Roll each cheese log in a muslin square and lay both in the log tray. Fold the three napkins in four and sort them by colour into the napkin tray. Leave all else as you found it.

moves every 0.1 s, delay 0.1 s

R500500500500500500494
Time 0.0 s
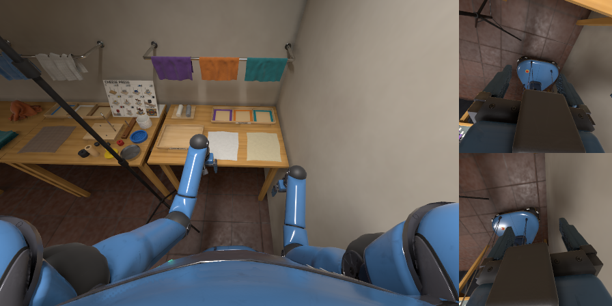C553 R571709331500600500600500503094e553655253 L466682353500600500600500503094e451647278

R497495492 L492497500503500500500
R492488479500500500487 L479493500508500500495
R489483470 L470491499512500500500
R489482468500500500494 L468491499513500501500
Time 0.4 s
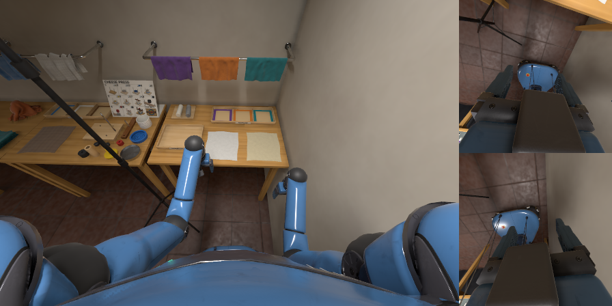C553 R568704323500600500600500503081e551655245 L459680353501599510600499503089e447650272

R490483468 L468490499513500501497
R490483469500500500494 L469490500512500501495
R490484470 L470490502512500501500
R490484470499500500494 L470490502512500500497
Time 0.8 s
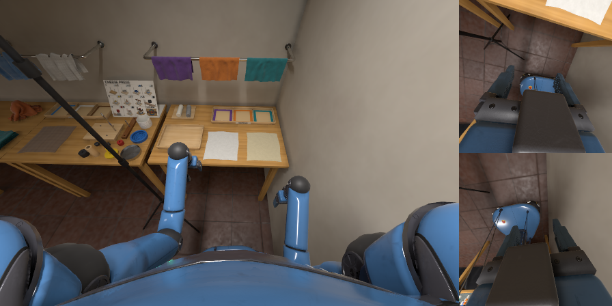C553 R564697310500600500600500503069e548654233 L445675353500596529600500502084e444652264

R490484470 L470490501512500500500
R490483469499500500493 L469489500513500501500
R489483469 L469489500513500501500
R489483470500500501494 L469489500512500501495
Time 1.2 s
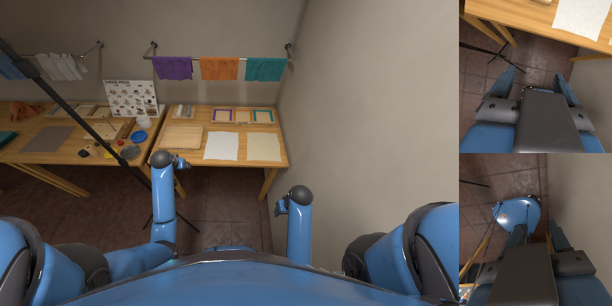C553 R559689297501600499600499503056e547652220 L432671354500589546600499502081e441654255

R489483470 L469489500512499501500
R490484470 L470490500512499500500
R493488478 L478492500509500500500
R497495491
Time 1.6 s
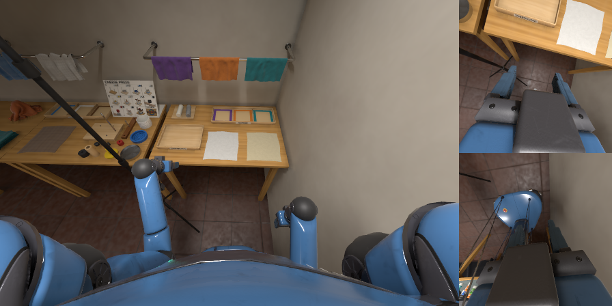C553 R555683286500600500600500503050e547648211 L420667354499581559600499502076e441655251

L499499501501500501500
hold
R500500501
hold
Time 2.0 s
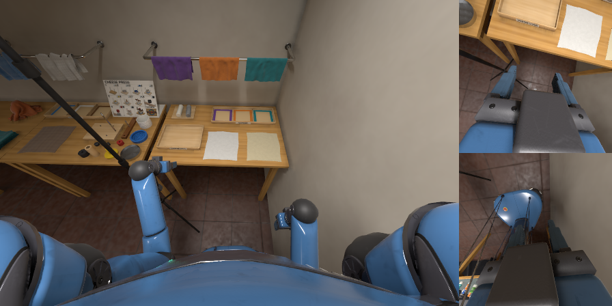C553 R554682284500600500600500503050e547647208 L419666354499579561600500502076e441655249

hold
B505499499
B512497498
B520494496
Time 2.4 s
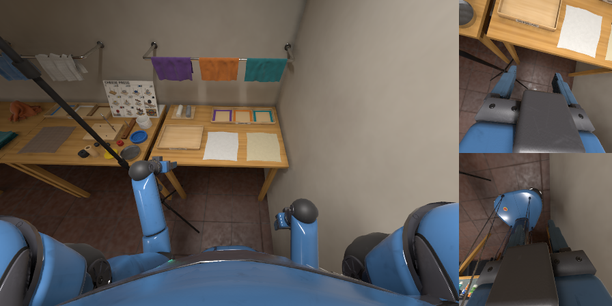C553 R555682285500600500600500503050e547647210 L419666355499579561600500502076e441655251

B526492495
B531491494
B535490493
B537489493
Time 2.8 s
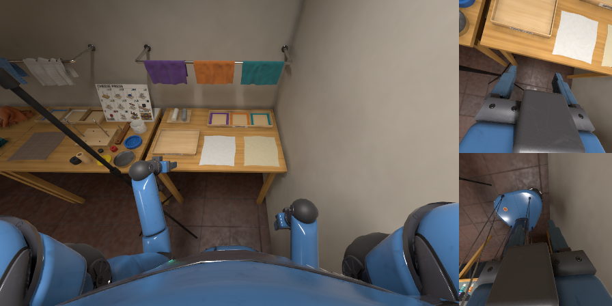C553 R554682284500600500600500503050e547647208 L419666354499579561600500502076e441655249

B537489493
B535490493
B532491494
B527493495
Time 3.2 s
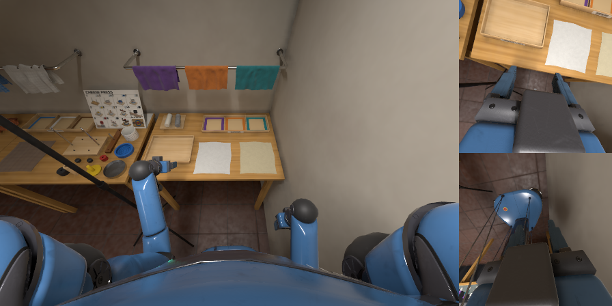C553 R554682284500600499600500503050e546647206 L419666354499579561600500502076e440655247

B521494496
L499499498 B513496497
B506498499
B503500500
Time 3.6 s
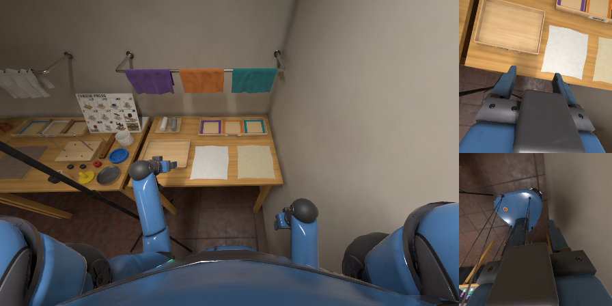C553 R554682284500600499600500503050e547647207 L419666353499580561600500502076e441655248

B505500500
B510500500
B516500500
B520500500
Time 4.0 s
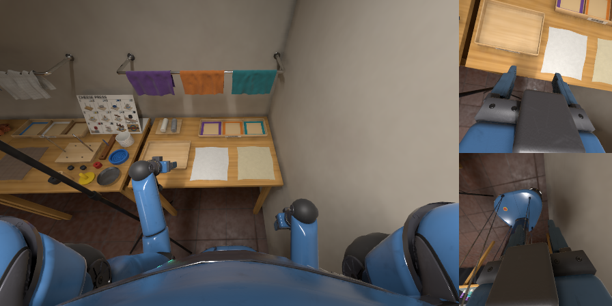C553 R554682285500600500600500503050e547647209 L419666355499579561600500502076e441655250

B524500500
B528500500
B531500500
B533500500
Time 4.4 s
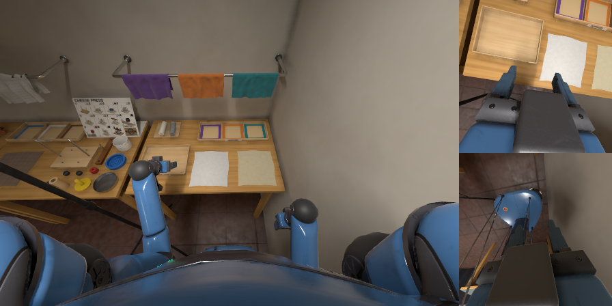C553 R554682285500600500600500503050e547647208 L419666354499579561600500502076e441655250

B536500500
B539500500
B540500500
B541500500
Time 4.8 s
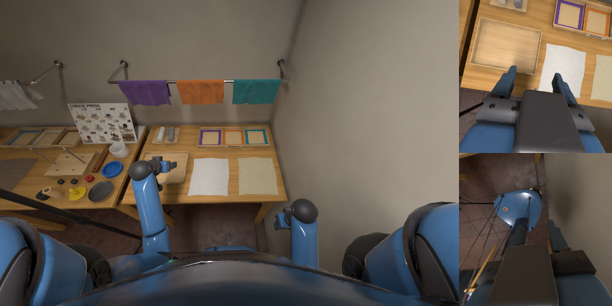C553 R554682284500600500600500503050e547647208 L419666354499579561600500502076e441655249

B542500500
B542500500
B541500500
B540500500
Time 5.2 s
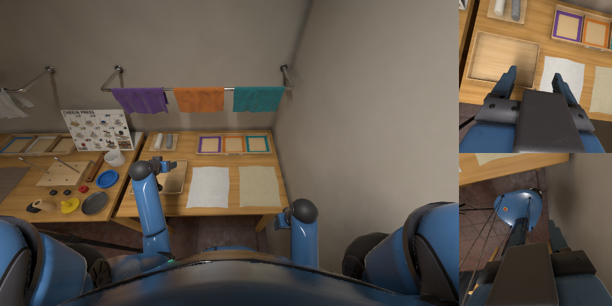C553 R554682284500600500600500503050e547647208 L419666354499579561600500502076e441655249

B539500500
B537500500
B535500500
B532500500
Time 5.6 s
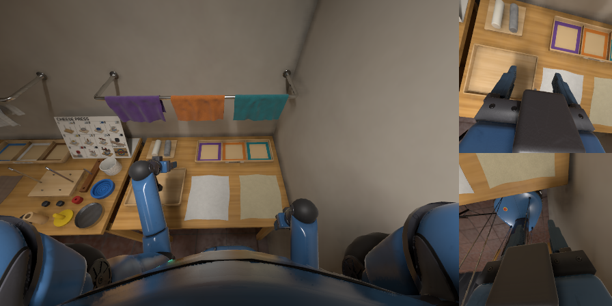C553 R554682284500600499600500503050e547647208 L419666354499579561600500502076e441655249

B528500500
B524500500
B520500500
B517500500
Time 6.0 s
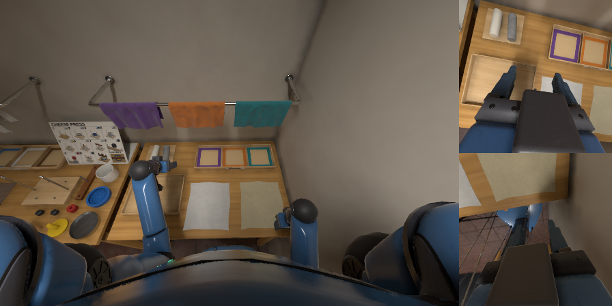C553 R554682284500600499600500503050e547647208 L419666354499579561600500502076e441655249

B512500500
B507500500
hold
hold
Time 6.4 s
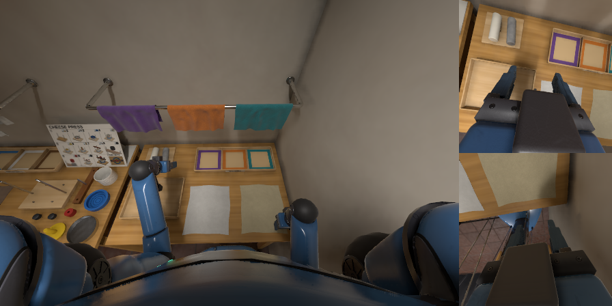C553 R554682284500600499600500503050e547647207 L419666353499579561600500502076e441655248

hold
R500501499 L500501499
R500506501e500506500 L500506501e500506500
R500512501e500513501 L500513501e500513501
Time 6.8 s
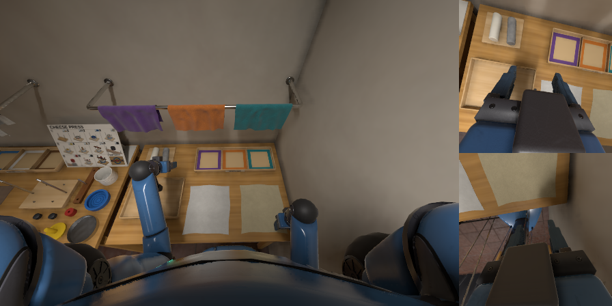C553 R554683285500600500600500503050e547647209 L419667354499579561600500502076e441655250

R500518501e500519500 L500518501e500519500
R500523500e500520499 L500522500e500520499
R500526499e500520498 L500526499e501521498
R500523499e500520499 L500523499e500521498
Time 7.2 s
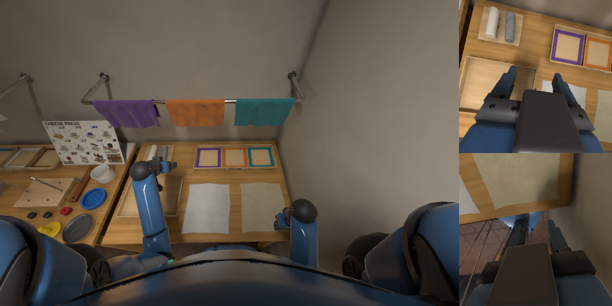C553 R554684284500600500600500503050e547647208 L419668354499579561600500502076e441655249

R500520499e500520500 L500520500e500520500
R500519500e500520500 L500519500e500520500
R500520501e500521500 L500520500e500520500
R500520500e500521500 L500520500e500520500
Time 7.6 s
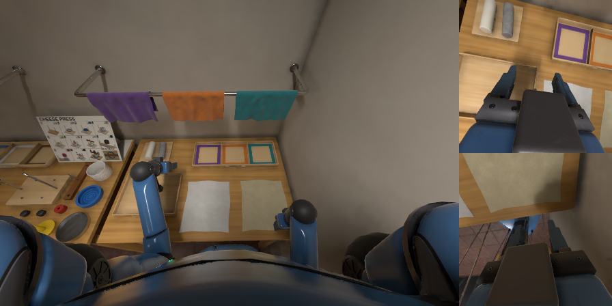C553 R554684284500600500600500503050e547646208 L419668354499579561600500502076e441654249

R500520500e500521500 L500520500e500521500
R500520500e500521500 L500520500e500521500
R500519500e500521500 L500519500e500521501
R500520500e500521500 L500520500e500521500
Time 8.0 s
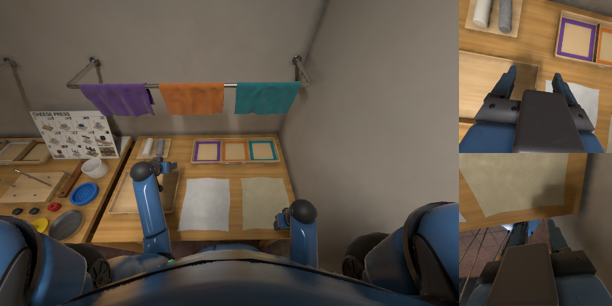C553 R554684285500600500600500503050e547647208 L419668354499579561600500502076e441655249

R500521500e500521500 L500521500e500521500
R500520500e500521500 L500520500e500521500
R500516500e500521501 L500516500e499520502
R500510500e500518502 L500510500e499516503
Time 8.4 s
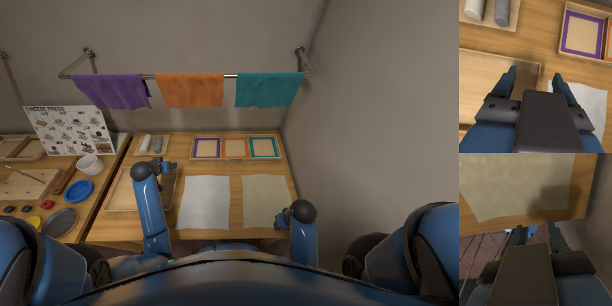C553 R554684284500600500600500503050e547646208 L419668354499579561600500502076e441654249

hold
hold
hold
hold
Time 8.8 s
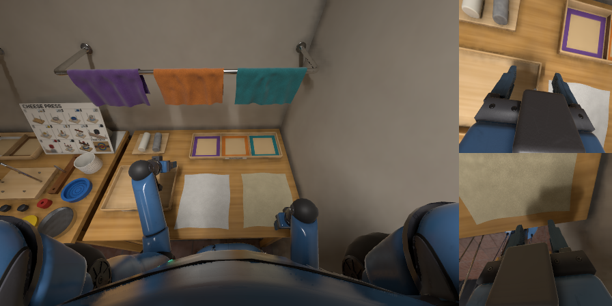C553 R554682285500600500600500503050e547647208 L419666354499579561600500502076e441655250

hold
L496500503
L491500508500499500503
L484501517
L477502524500498500497
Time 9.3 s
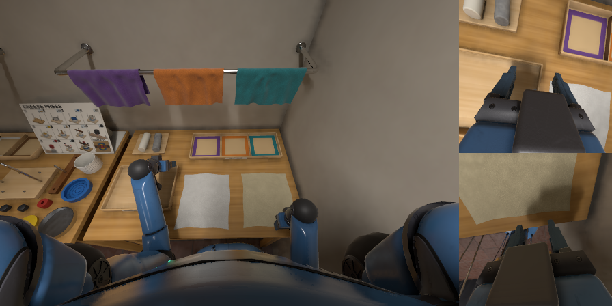C553 R554682285500600500600500503050e547647209 L417666356498579561600500503076e440655251

L473503530500497500500
L471504532500497500495
L472504533500497500500
L473505534500497500500
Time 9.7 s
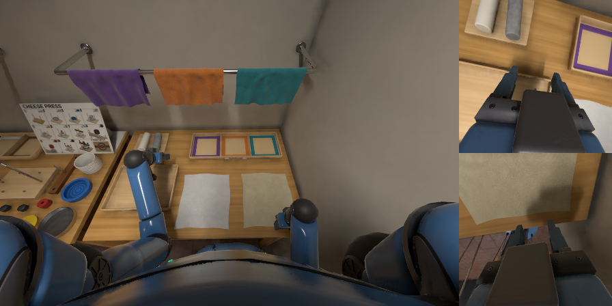C553 R554682284500600500600500503050e547647208 L404668370496579561600500507071e433651267

L474507535501497500500
L475509535501497501497
L477510536500497501507
L479512536500497500500
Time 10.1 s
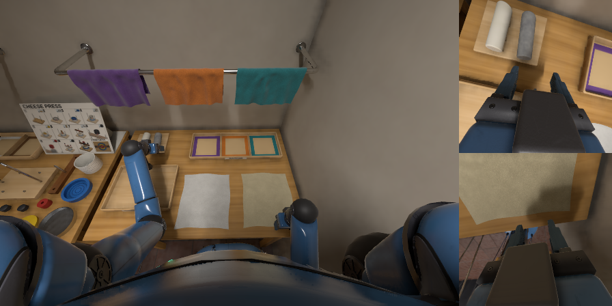C553 R554682285500600500600500503050e547647208 L393672385493579561599500511068e427645281

L482514533500497500500
L486514529
L491510521501498500500
L495506513501498500503
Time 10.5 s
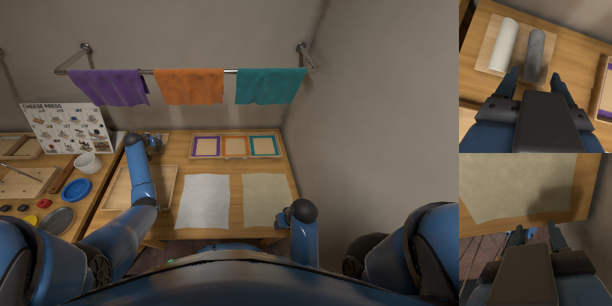C553 R554682284500600500600500503050e547647208 L386677399492579560599499514068e422638291

L498503506
L500501501500500501495
hold
hold
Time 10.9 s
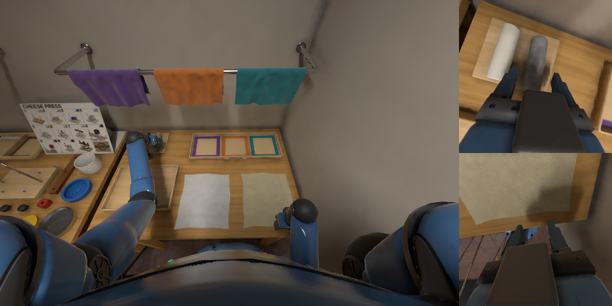C553 R554682285500600500600500503050e547647208 L385679402491579560599500516071e422637293

hold
hold
hold
L499505505
L498512510
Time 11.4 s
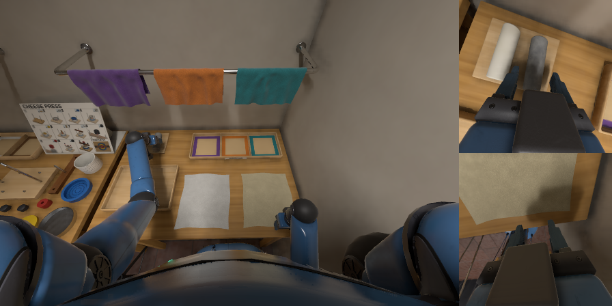C553 R554682285500600500600500503050e547647208 L385679402490579560599500516066e422636293

L497517514
R500500500 L497519515
L497516513
L498513510
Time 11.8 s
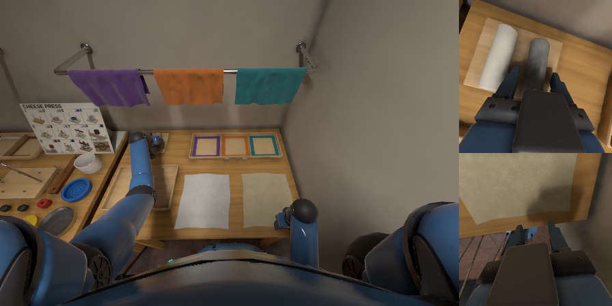C553 R554682284500600500600500503050e547647208 L384687408491579560599500516066e419631300

L499507506
hold
hold
L500499499500500500494
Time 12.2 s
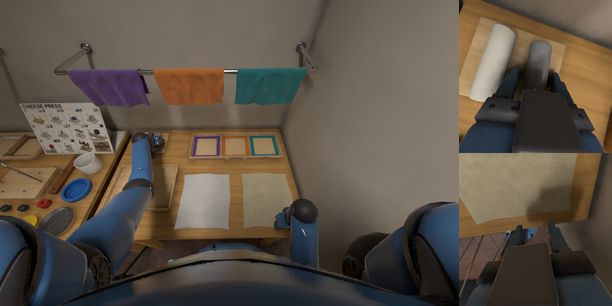C553 R554682284500600500600500503050e547647208 L383689410490579560599500516066e419628302

hold
L500500500
hold
L500499500500500500494
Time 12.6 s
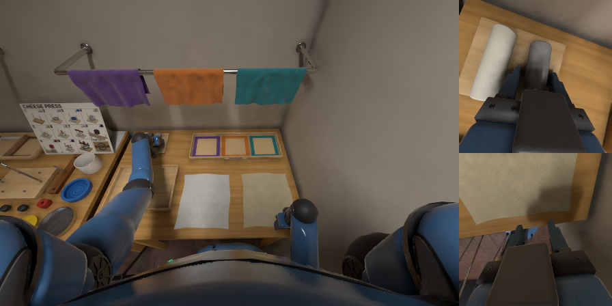C553 R554682284500600500600500503050e547647208 L383689410490579560599500516060e419629302

hold
L500500500500500500494
hold
L500500500500500500494
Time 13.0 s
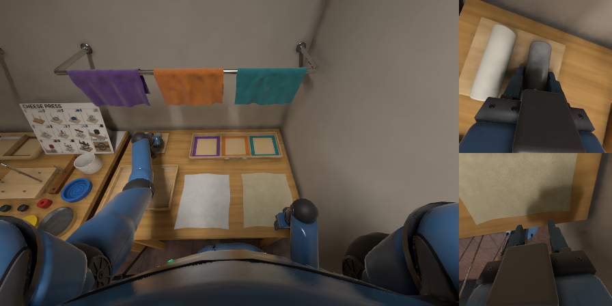C553 R554682284500600500600500503050e547647208 L383689410491579560599500516048e419628302

hold
hold
hold
L501495499500500500494
L501490497
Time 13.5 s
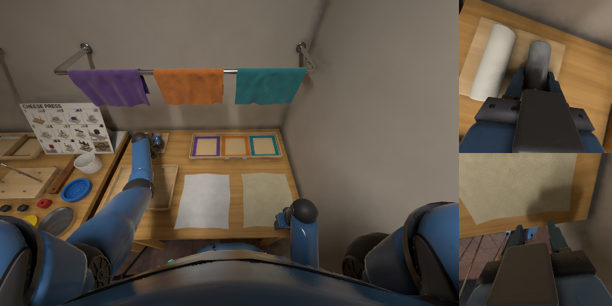C553 R554682284500600500600500503050e547647208 L383689410491579560599500516045e419629301

L501481493500501500500
L504475487500502500500
L512476478501507500500
L520480469500512500500
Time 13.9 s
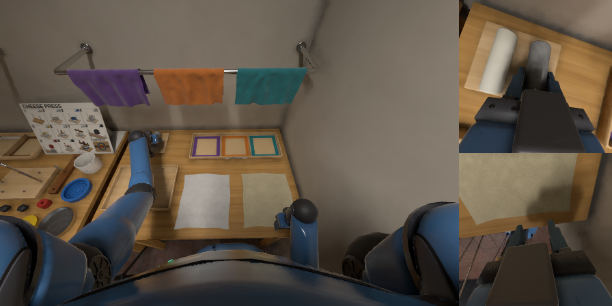C553 R554682284500600499600500503050e547647208 L384682407491579560599500514045e420633297

L526484465500513500500
L531487465500513499500
L533491465500512499500
L534493467500512500500
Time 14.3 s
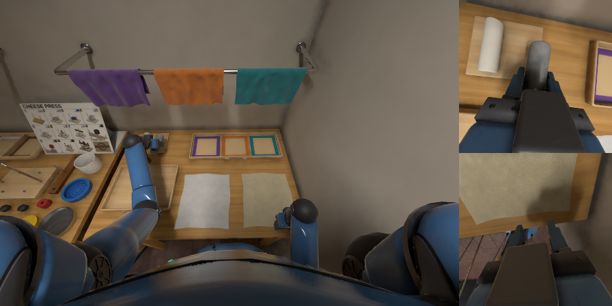C553 R554682284500600500600500503050e547647208 L396674391504579561600500494045e426645281

L536495468500512500500
L538497468500512500500
L540499470500513499500
L542499472500514499500
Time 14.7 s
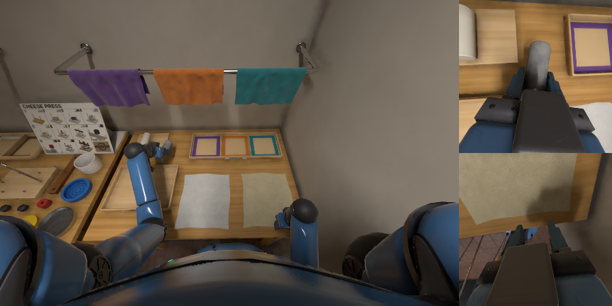C553 R554682284500600500600500503050e547647208 L412673376514579559597500477045e433650269

L542500474500514500500
L543501475500514500500
L544500476500514499500
L545500477500513499500
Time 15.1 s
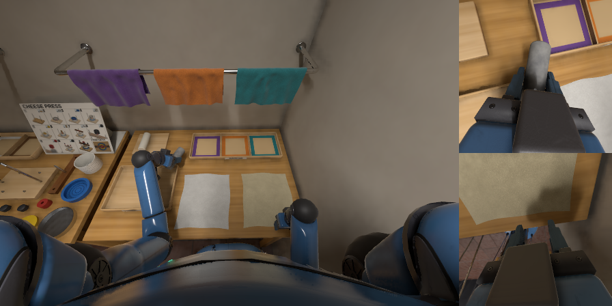C553 R554682284500600500600500503050e547647208 L430673365526579555590500457045e438653259

L545500479500513500500
L546500480500513500500
L546500481500513499500
L545501481500513499500
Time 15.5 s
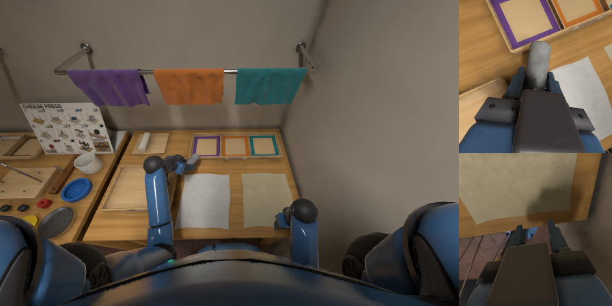C553 R554682284500600500600500503050e547647208 L450673356536579549581500441045e442655252

L545502481500513500500
L546502482500512500500
L546501483500512499500
L545501482500512499500
